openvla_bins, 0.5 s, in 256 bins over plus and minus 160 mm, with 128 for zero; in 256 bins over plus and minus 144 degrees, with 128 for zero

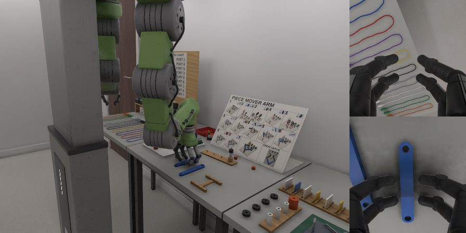R 54 210 1091, -2 97 25, -60 -21 77, 31, tips 18 -24 131, 18 23 131, -18 24 130, -18 -23 131. L -377 -82 1414, -2 97 25, -98 4 -21, 30, tips 18 23 147, 18 -23 147, -18 -23 146, -18 23 147. Base. Camera 480, 2 -97 -25

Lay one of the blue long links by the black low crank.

128 129 128 128 128 128 44 128 131 128 128 124 128 128 124 129 128 132 128 128 128 128 128 128 128 60 128 128 128 128 128 128 128 128 128 128 128 128 128 128 128
